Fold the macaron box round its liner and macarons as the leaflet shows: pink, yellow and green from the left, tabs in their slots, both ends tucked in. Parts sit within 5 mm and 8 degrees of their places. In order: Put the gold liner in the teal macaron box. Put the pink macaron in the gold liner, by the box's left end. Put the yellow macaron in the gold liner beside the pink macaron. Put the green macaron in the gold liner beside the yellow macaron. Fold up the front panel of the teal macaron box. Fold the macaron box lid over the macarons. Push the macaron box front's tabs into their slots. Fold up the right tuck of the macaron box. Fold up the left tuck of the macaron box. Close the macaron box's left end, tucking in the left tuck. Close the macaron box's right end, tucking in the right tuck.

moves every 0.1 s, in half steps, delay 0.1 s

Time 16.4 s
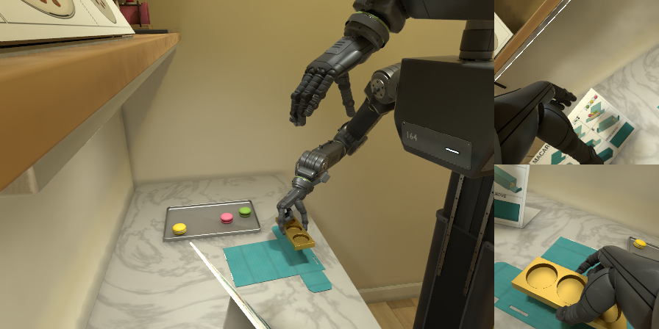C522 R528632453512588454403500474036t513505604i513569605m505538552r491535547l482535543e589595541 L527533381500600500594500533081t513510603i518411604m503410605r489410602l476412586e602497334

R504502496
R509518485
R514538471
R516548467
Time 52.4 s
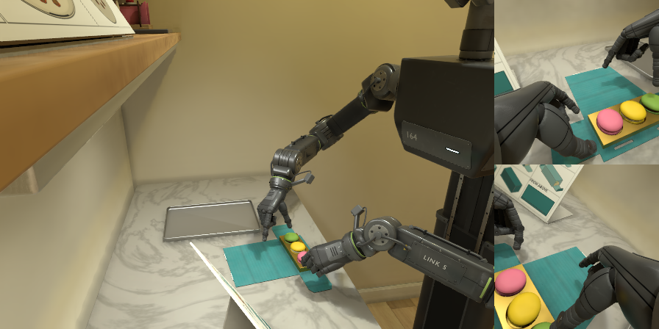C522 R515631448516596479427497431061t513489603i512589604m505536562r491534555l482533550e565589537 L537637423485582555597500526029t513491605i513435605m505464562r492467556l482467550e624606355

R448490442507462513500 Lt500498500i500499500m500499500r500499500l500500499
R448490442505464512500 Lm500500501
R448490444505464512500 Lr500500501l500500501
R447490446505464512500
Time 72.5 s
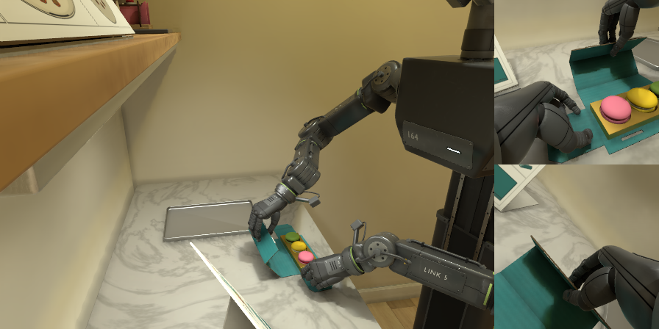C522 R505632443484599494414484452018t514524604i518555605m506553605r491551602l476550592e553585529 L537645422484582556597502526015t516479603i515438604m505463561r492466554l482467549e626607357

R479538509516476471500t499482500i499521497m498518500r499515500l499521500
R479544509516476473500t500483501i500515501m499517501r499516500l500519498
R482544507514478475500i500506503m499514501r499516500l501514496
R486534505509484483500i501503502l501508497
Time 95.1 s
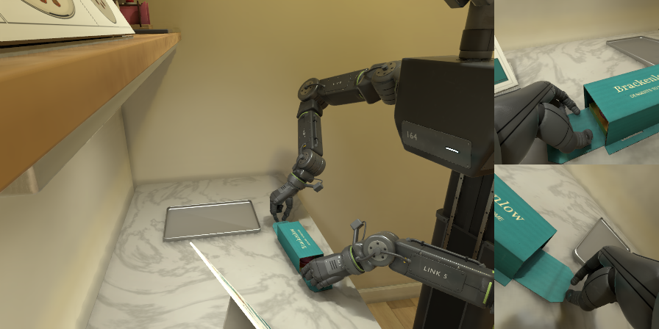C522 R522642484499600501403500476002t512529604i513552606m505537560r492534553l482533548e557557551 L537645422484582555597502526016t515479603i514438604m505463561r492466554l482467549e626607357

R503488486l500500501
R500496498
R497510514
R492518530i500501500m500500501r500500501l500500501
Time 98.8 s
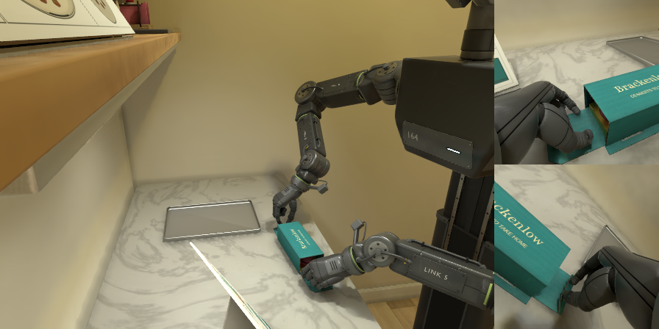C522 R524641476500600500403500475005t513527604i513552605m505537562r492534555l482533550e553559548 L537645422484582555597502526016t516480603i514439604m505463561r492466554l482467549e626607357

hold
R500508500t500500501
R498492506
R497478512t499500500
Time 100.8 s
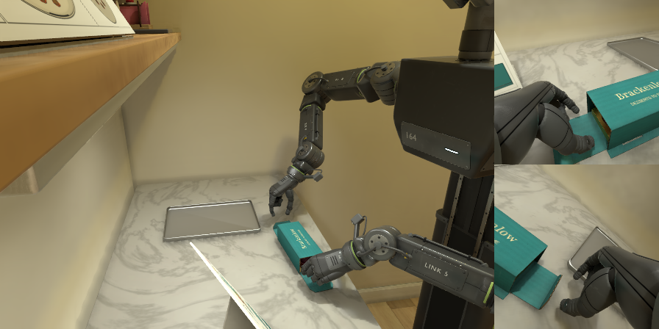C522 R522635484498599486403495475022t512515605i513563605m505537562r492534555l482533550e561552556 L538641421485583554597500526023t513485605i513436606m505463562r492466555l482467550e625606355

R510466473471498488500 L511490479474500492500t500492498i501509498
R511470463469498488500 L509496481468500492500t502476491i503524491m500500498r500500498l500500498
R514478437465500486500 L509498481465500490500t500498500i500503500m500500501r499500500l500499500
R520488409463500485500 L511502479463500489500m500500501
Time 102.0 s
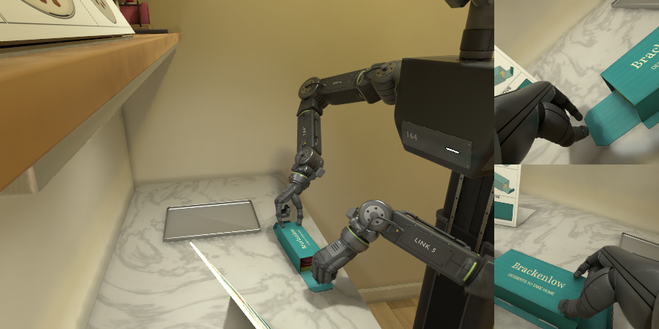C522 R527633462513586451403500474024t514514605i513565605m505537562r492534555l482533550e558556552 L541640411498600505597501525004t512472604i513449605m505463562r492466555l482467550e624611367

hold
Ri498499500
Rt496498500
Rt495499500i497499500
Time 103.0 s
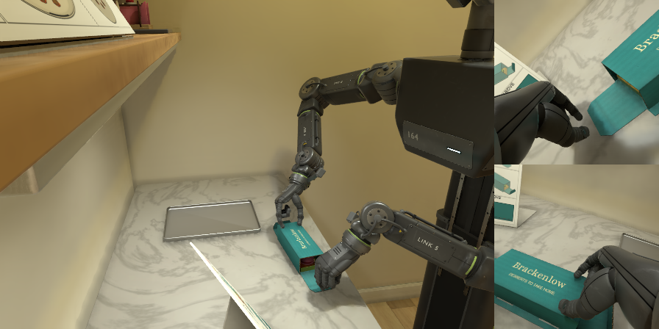C522 R527633462513586451404499474024t514514604i513565605m505537562r492534555l482533550e557557552 L542642408500600500597500526004t512473604i513449605m505463562r492466555l482467550e630614379

L498500498
Rt493499501
hold
L498502498
L496514502
Rt492498500 L496526504
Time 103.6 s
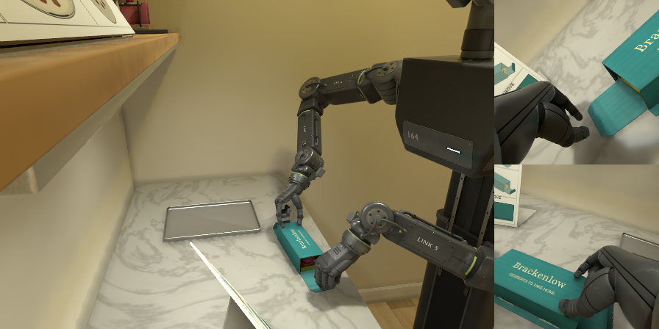C522 R527633462513586451404500473024t514515605i513565605m505537562r492534555l482533550e557556552 L542642408500600500597500526004t512473604i513449605m505463562r492466555l482467550e630614379

L496526504
L498520504
L495510510
Rt491498499 L495504520
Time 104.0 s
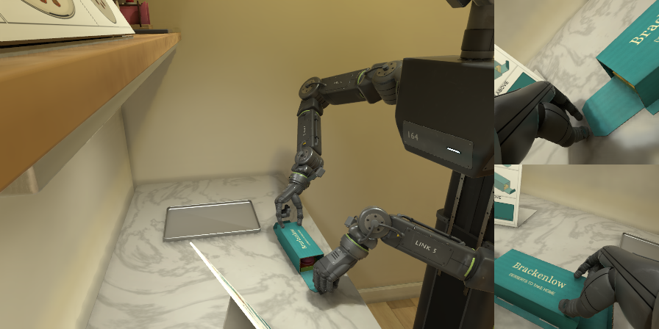C522 R527633462513586451404500473024t514514605i513565605m505537562r492534555l482533550e557556552 L542645409500600500597500526004t512473604i513449605m505463562r492466555l482467550e630614380

L495498522
Ri498497500 L495494516
L495488514
Ri499497501 L493482516
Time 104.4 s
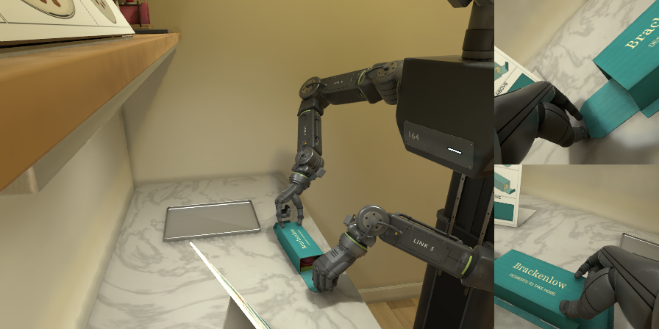C522 R527633462513586451403500474024t512514604i511565605m505537562r492534555l482533550e557556552 L542645410500600499596500526004t512473604i513448606m505463562r492466555l482467550e629615382

L493478518t501501500e495502518
L493478522e498502530
Ri500498500 L492480526e503504540
L492484524t502501500e505502542
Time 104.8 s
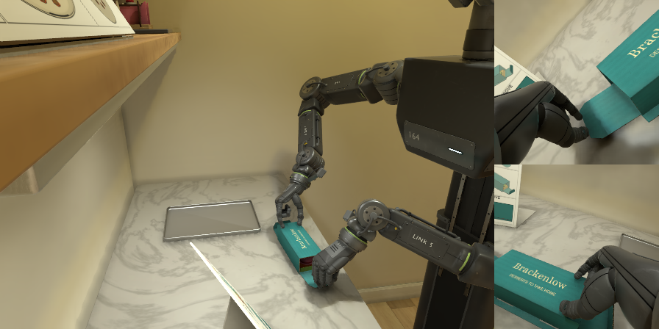C522 R527633462512586451403499474024t512514604i511564606m505537562r492534555l482533550e557556552 L541642411500600499596500527005t512473604i513448606m505463562r492466555l482467550e629615384

Ri501498500 L495490514e508502529
L498496502
L501508488t503501501
Rt492498500 L504518476i501502499
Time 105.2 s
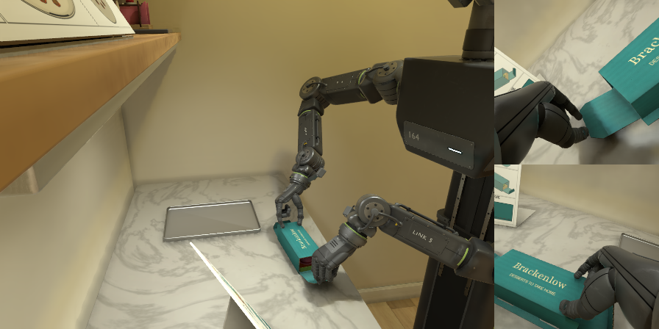C522 R527633462512586451403499474024t513514604i512565605m505537562r492534555l482533550e557556552 L541640411500600499596500526005t512473604i513447606m505463562r492466555l482467550e630615388

L504518476
Ri500498500 Lt500499500
Rt490498500 Li500499501
Lt498499500i499499501
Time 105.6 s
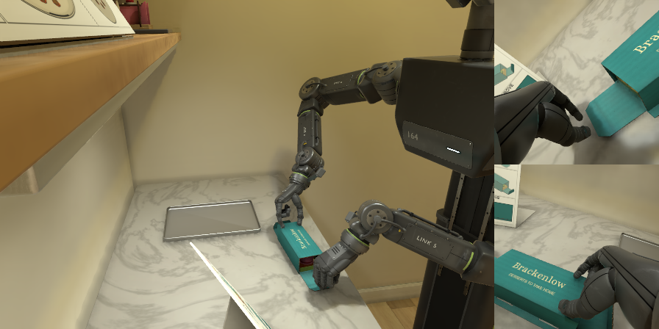C522 R527633462513586451403499474024t514514604i513564605m505537562r492534555l482533550e558557552 L542642409500600500597500526004t514473605i514449605m505463562r492466555l482467550e632615386

Ri499498500 Lt499500500
Rt489498500
L500508500
L498522502
Rt489498499 L498528502
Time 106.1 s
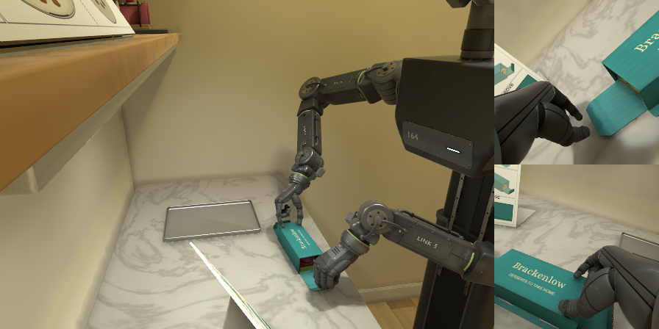C522 R527633462513586451403500474024t514514605i513565605m505537562r492534555l482533550e557556552 L542642408500600500597500526005t513473605i513448606m505463562r492466555l482467550e632615386

L498524502
L496516506
Rt488498499 L495508518
L493506522
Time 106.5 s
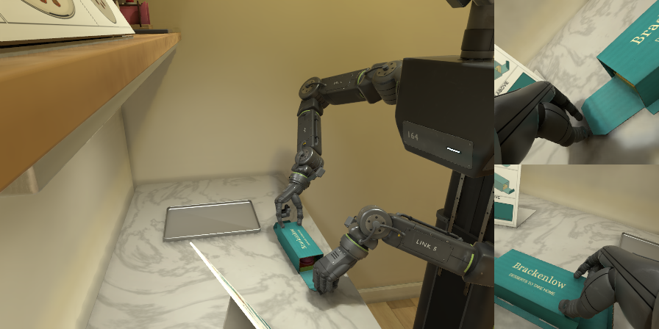C522 R527633462513586451403500474024t513514605i513565605m505537562r492534555l482533550e557556552 L542645409500600500597500526005t513473605i513449606m505463562r492466555l482467550e633615386

L493500520
L495494514t502500500i500499500
L495488512
L493480516
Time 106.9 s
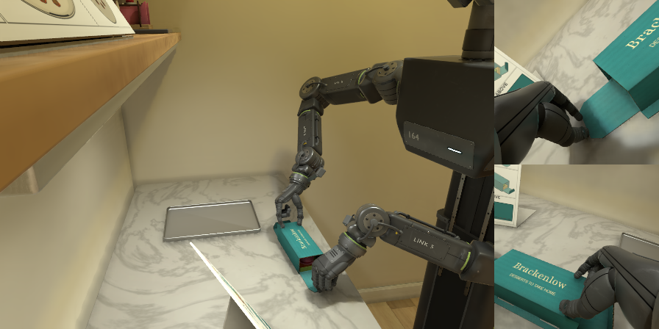C522 R527633462513586451403500474024t512514604i512565605m505537562r492534555l482533550e557556552 L541645410500600499596500526004t512473605i513448606m505463562r492466555l482467550e632615388

L493474520
L492472528t502500500
L492474534
L489478537t503501500e491500538
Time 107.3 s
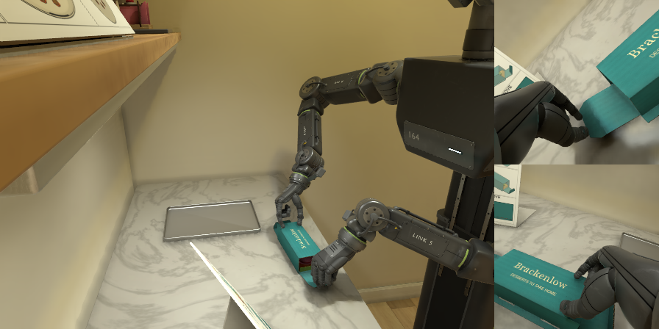C522 R527633462513586451403500474024t512514604i512564605m505537562r492534555l482533550e557556552 L541641411500600499596500527004t511472604i513448606m505463562r492466555l482467550e631615389

L490480531i500501499e497498550
L490482527e500498554
Ri500499500 L492486526e499496550
L492490524e497496540
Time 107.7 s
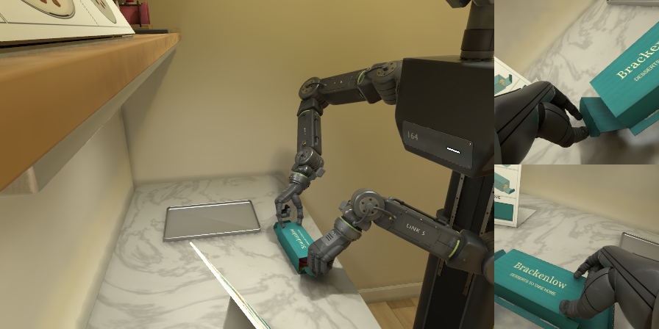C522 R527633462513586451403500474024t513514604i513564605m505537562r492534555l482533550e557556552 L539638417500600500597500526005t512473604i513448605m505463562r492466555l482467550e629615396

L493494518e498496528
L496498506e499498510
Rt489497499i499499500 L501502488e505502488
L506508470e510504473
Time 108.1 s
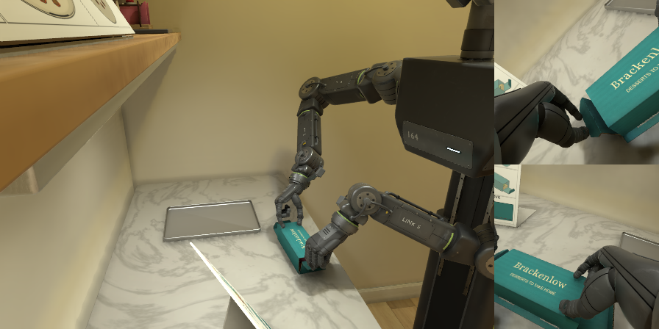C522 R527633462514586451403500474024t513514604i513564605m505537562r492534555l482533550e557556552 L539637420500600500597500526005t512473604i513448605m505463562r492466555l482467550e629614401

L511516455t502501500
L514520447
L516518445i500500501e523504453
L513512455e515502453
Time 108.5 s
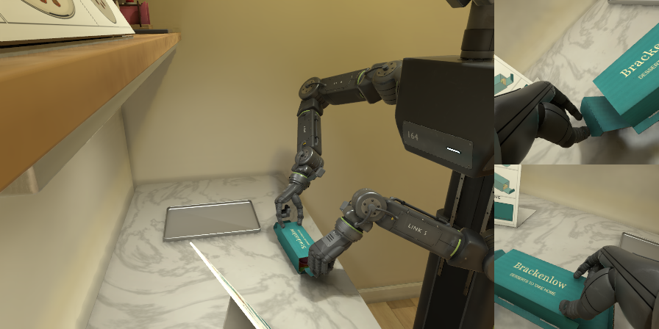C522 R527633462513586451403500474024t513514604i513564605m505537562r492534555l482533550e557556552 L540638414500600500597500526005t514473604i513448605m505463562r492466555l482467550e631615396

Ri499500500 Lt499499500
L501502486t498499500
hold
Rt489498500i498500500
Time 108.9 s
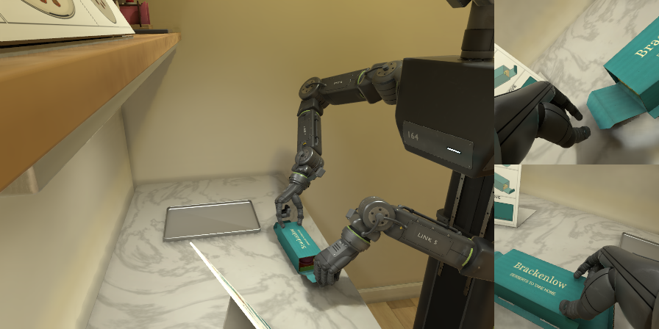C522 R527633462513586451403500474024t513514604i513564605m505537562r492534555l482533550e557556552 L542640409500600500597500526005t514473604i513448606m505463562r492466555l482467550e633615390

hold
L500502498500502502500t500503500i500497499
L498502500503512510500t500508500i500492499
Rt490497499 L498502502505522522500t500510500i500489500
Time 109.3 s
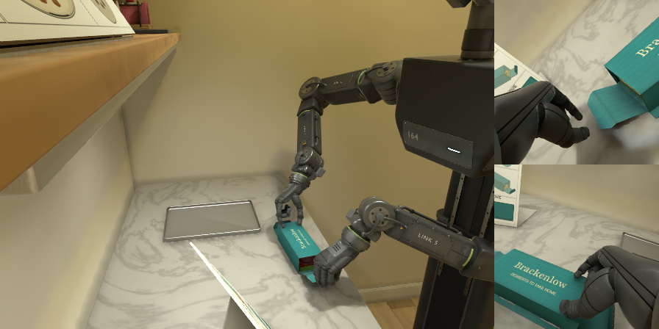C522 R527633462514586451404500474024t513515604i513565605m505537562r492534555l482533550e557556552 L542640408499600500597501525006t513474604i513447605m505463562r492466555l482467550e633615390

L498502504508530529500t500508500e537494432
L500504502508534533500
Rt491498500 L500504502510536535500
L498504502510536535500
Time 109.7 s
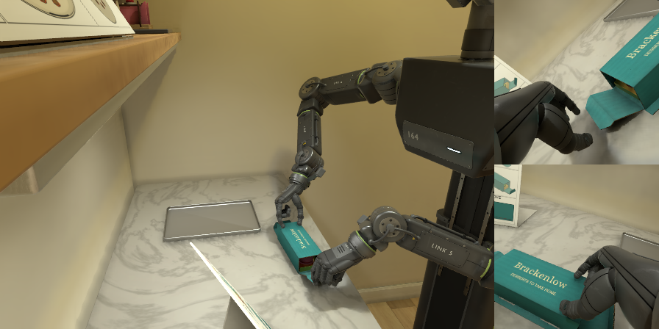C522 R527633462513586451404500474024t513514604i512564605m505537562r492534555l482533550e557556552 L541640409482598505598517507020t512483604i513437605m505463562r492466555l482467550e640614379

L496504504510536535500
Ri499500501 L496504504510536535500
L496504502510534535500
L496502502512536535500
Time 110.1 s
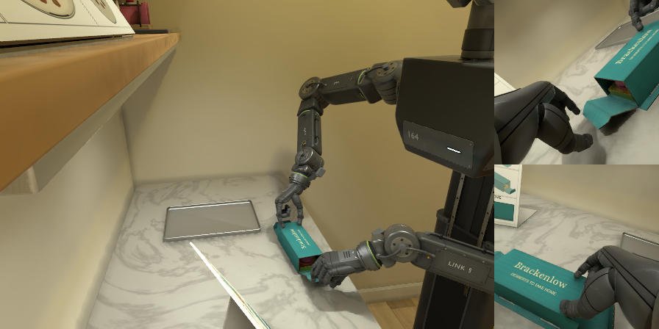C522 R527633462513586451404500474024t513514604i513564606m505537562r492534555l482533550e557556552 L540640410466593515593536489021t512484604i513437605m505463562r492466555l482467550e643611368

Rt492497500 L496504506512538531500
Ri499500500 L497504508512542525500
L499506512511544519500
L499508512511544513500
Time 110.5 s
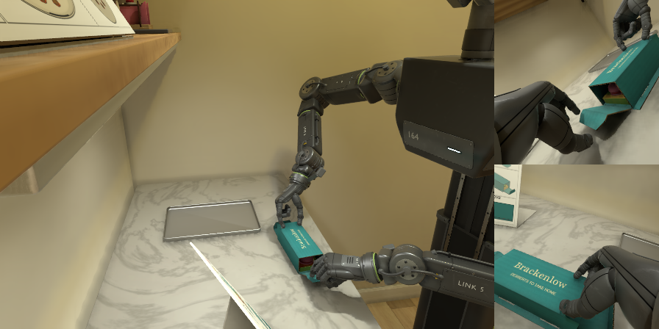C522 R527633462513586451403500474023t513515604i513564606m505537562r492534555l482533550e557556552 L540640412457586527583550474021t512484604i513437605m505463562r492466555l482467550e642607358

L495508514508542499500
Rt492497500 L491506513505538480500
L489504509500530466500
L488504505497522458500
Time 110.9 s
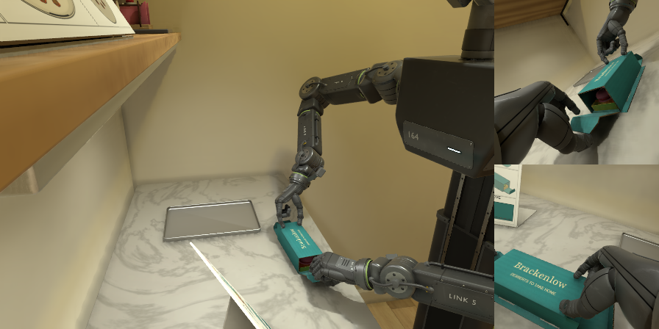C522 R527633462513586451404500474024t513514605i513564606m505537562r492534555l482533550e557556552 L539641416469586541576548457021t512484604i513437605m505463562r492466555l482467550e624596341

Rt493497500 L488502501493514453500
Ri499501500 L488502497493506451500
Ri499501499 L490502495493498449500
L492502493495488452500
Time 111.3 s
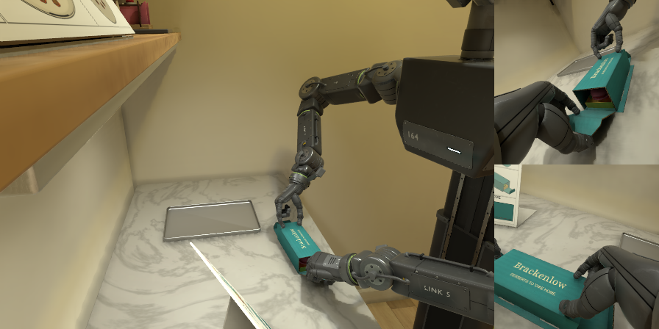C522 R527633462513586451404500474024t513514605i513564606m505537562r492534555l482533550e557556552 L538642416490591539583529452021t512484604i513437605m505463562r492466555l482467550e612588336

L492502493493482457500i499501500e462486505
Ri498501500 L492504495490478463500
L494504496492482475500
Lt502498500
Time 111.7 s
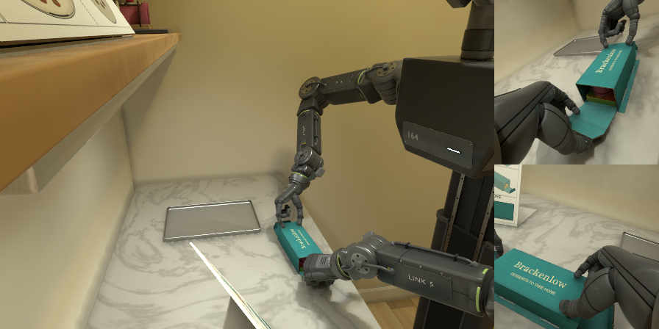C522 R527633462514586451404501473024t513514604i513565605m505537562r492534555l482533550e557556552 L538642415509593536591507460023t511485604i513437606m505463562r492466555l482467550e605585336

hold
Lt502498500
Rt493496500i498501501 Lt501498500i499502499
Lt501498500
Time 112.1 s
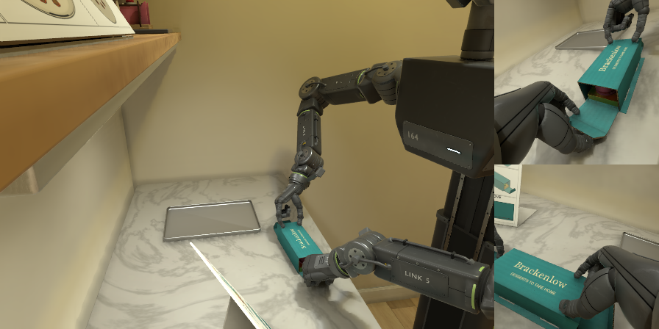C522 R527633462514586451404501473024t513514604i513565605m505537562r492534555l482533550e557556552 L538642415511593535593503462022t513484604i513437606m505463562r492466555l482467550e604585337

Lt501498500
Lt501498500i500501500
L498502502
Rt493497500i498502500
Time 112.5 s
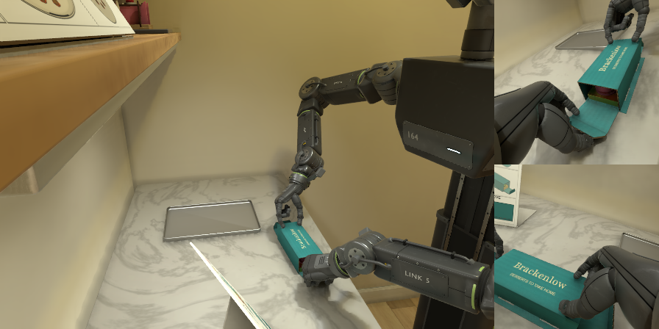C522 R527633462513586451404500474024t513514604i513564605m505537562r492534555l482533550e557556552 L538642415511593535593504462020t513484605i512438605m505463562r492466555l482467550e604585337

hold
Ri498503500 L500502502
hold
Lt500499500i500499500
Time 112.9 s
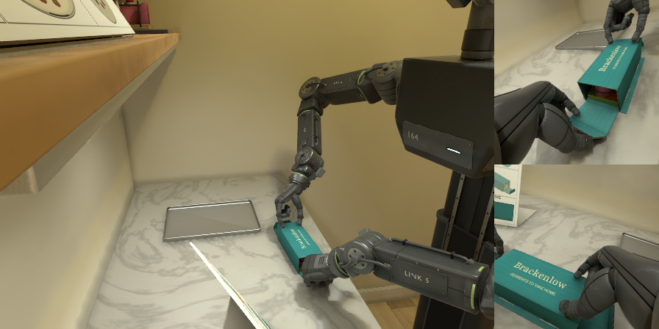C522 R527633462513586451404500474024t513514604i513564605m505537562r492534555l482533550e557556552 L538642415511593535593503462020t513483605i512439605m505463562r492466555l482467550e604585337

Li501499500
hold
L498502500498496494500i501499501
L496504500497490486500
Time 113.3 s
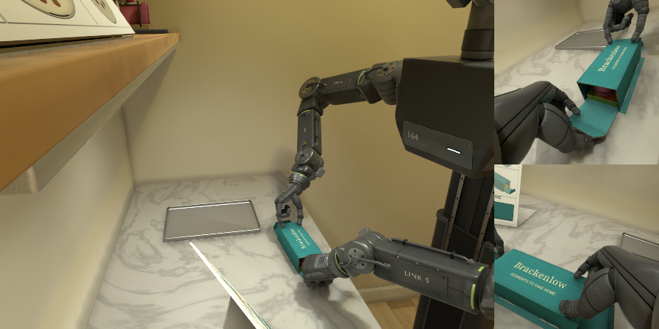C522 R527633462513586451404500474024t513514604i513564605m505537562r492534555l482533550e557556552 L538642415511593535593503463020t513483605i513438605m505463562r492466555l482467550e604585337

L494508500494486476500i500500501
L492512501488486467500
Ri498503501 L494514504486490467500t501500500i499499500
Rt494497500 L496512506488496473500
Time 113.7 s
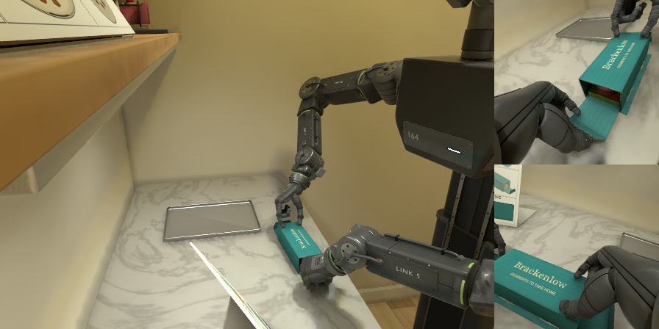C522 R527633462513586451404500474024t513514604i513564605m505537562r492534555l482533550e557556552 L537644415521592532595490469020t512483605i514438606m505463562r492466555l482467550e601586339

L495506508487498481500
L495504510487496487500i499498500
Ri499504500 L495504514487494491500t502499500
L495504518486494497500i499497500
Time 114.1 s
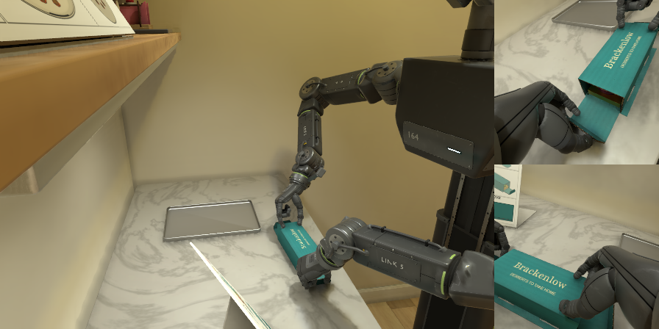C522 R527633462513586451404499474024t513514604i512564606m505537562r492534555l482533550e557556552 L537644416529592526594478472020t512484605i513440605m505463562r492466555l482467550e596585342

L497502520487494507500
L497502522489492517500i499495501
Ri498504500 L499502520492492526500t503498500i500494501
L501502518496490530500
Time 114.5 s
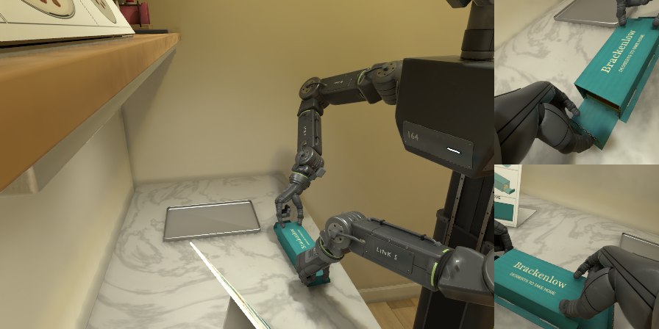C522 R527633462513586451403500474024t513514604i513564605m505537562r492534555l482533550e557556552 L536644419522595521596482478021t512485605i512438605m506463562r492466555l482467550e595587345

L501502512498490528500
L501502508499492522500
Ri498504500 L502500504499492516500t503497500i500502500
L500496500497492512500
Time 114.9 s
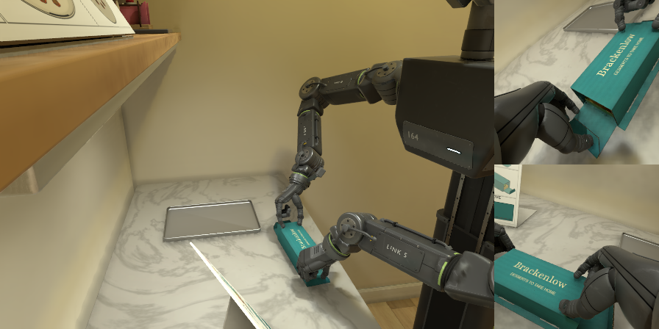C522 R527633462513586451404500474024t513514604i513564605m505537562r492534555l482533550e557556552 L536644420510597520598494483023t513485605i512435606m505463562r492466555l482467550e598590346

L502488494495484510500i500503500
L503480486493476514500e516510501
R502522498t493497500 L508476476491466513500
L510478469489460513500
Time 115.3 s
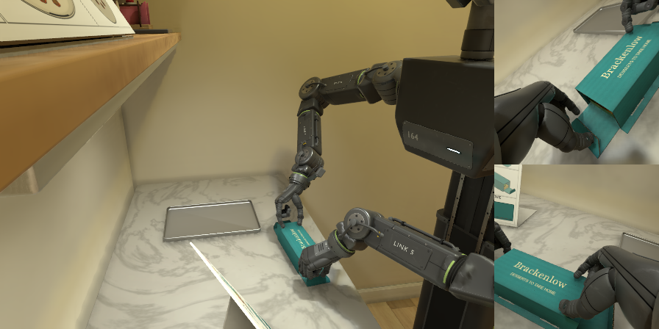C522 R527633462513586451404500474024t513514604i513565605m505537562r492534555l482533550e557556552 L536642419501598518600500492020t514483605i512437606m505463562r492466555l482467550e601592346

L516488467491454509500t500500499
L522500467493452508500
Ri497504500 L522506475498460506500t498501500
Lt498502500
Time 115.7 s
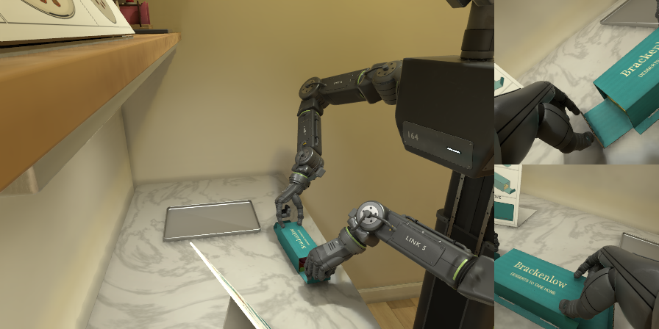C522 R527633462513586451404500474024t513514604i513565605m505537562r492534555l482533550e557556552 L539640413492599513598506519019t514482604i512437606m505463562r492466555l482467550e607596348

hold
hold
hold
hold
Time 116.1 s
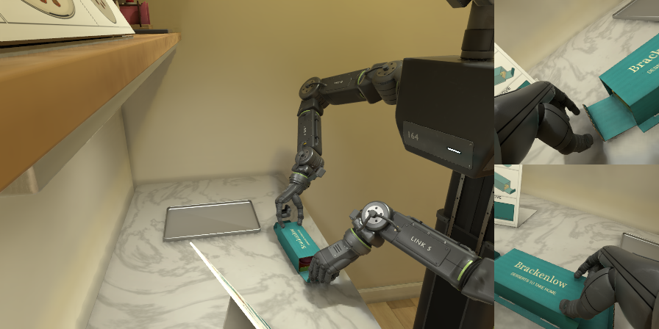C522 R527633462513586451404500473024t513515604i512565605m505537562r492534555l482533550e557556552 L540640412490599512597507524021t513484604i512437606m505463562r492466555l482467550e608597348

Ri498504501 L500506504485498507500e503514520
L502508506473496514500e544554561
L504510506468496522500e569568577
L506510506472498528500e578560569
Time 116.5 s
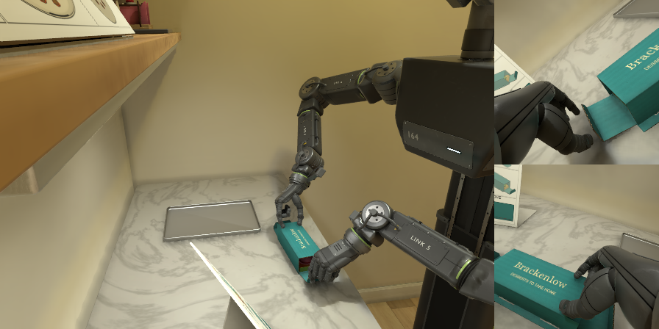C522 R527633462513586451404500474024t513514604i512564605m505537562r492534555l482533550e557556552 L540641413485599504596513524021t513484604i512437606m505463562r492466555l482467550e609600351

L503508508478504531500e569540549
Ri498504500 L501508512484508533500e558528534
L499506514488508527500e541518523
L499504516492508524500e527512516
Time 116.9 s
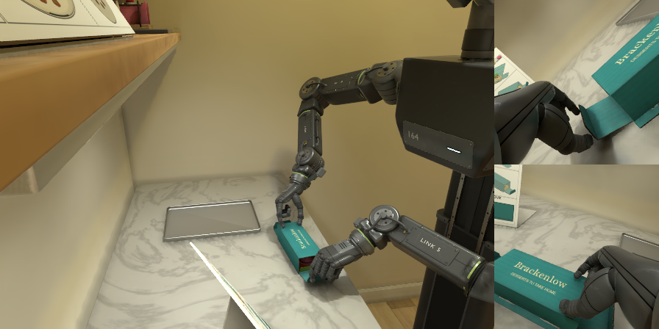C522 R527633462513586451404499474023t513515604i512565606m505537562r492534555l482533550e557557552 L540642414469595493593531520021t513484604i512437606m505463562r492466555l482467550e621608361

L499502516495504520500e521510517
Rt493496500 L499498514497500520500e524512524
L499496512494496526500i500500499e532514530
L501494510494496532500e532512528
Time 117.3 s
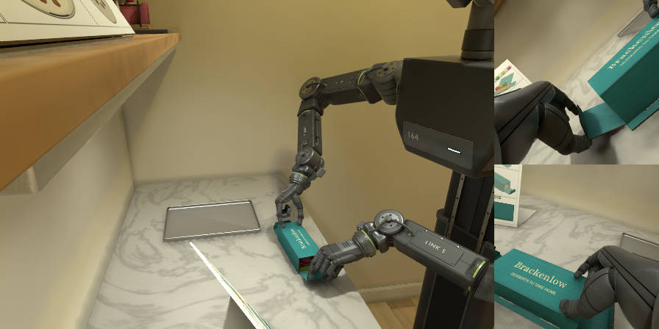C522 R527633462513586451404500474024t513515604i512565605m505537562r492534555l482533550e557556552 L540641416458590491589543517021t511484604i512437606m505463562r492466555l482467550e625610364

Ri498503500 L501490512491498538500t502500501
L501488512489504541500t504500501
L501486514487514539500
L499486516485522537500t506500501
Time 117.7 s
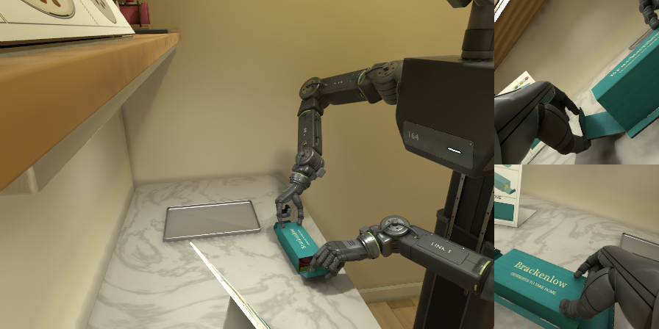C522 R527633462513586451404500474024t513515604i512565605m505537562r492534555l482533550e557556552 L540639418441579486578561514021t510484604i512437605m505463562r492466555l482467550e630611367

L497488514484530529500t504499500
L497490512482536523500
Rt493495501 L497494508483538511500
L496496506484538499500t500499500
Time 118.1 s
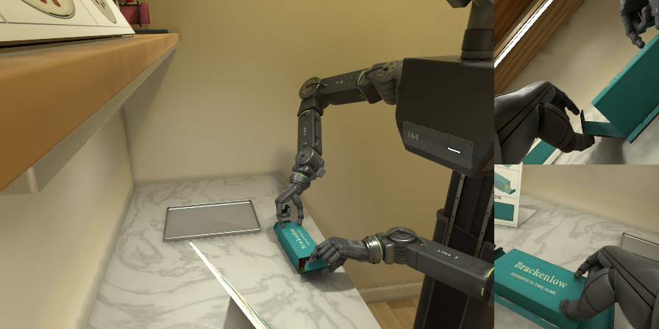C522 R527633462513586451404500474024t513515604i512565605m505537562r492534555l482533550e557556552 L540636421426567492567573493021t515484605i512437605m505463562r492466555l482467550e629609361

L492500505487532483500
Rt493495500 L490500503492526471500t499499500e471478460
L490500503497516462500e464480470
L490502501499506456500t498499500i500500501
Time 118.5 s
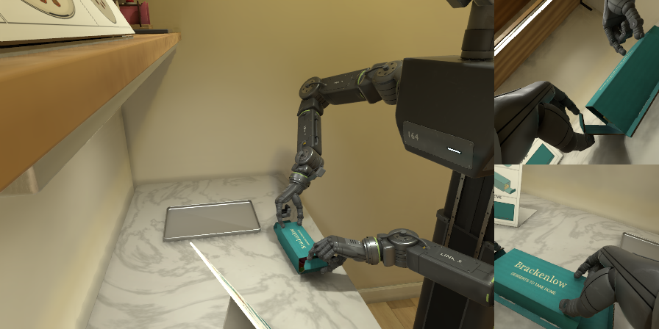C522 R527633462514586451404500473023t513515605i512565605m505537562r492534555l482533550e557556552 L539637422432573498572566479021t514484605i512437605m505463562r492466555l482467550e627607356

L492502501501500452500
Rt493494500 L492504501503494450500
Ri499502501 L492502503503492454500i501502500
L494500506505490458500
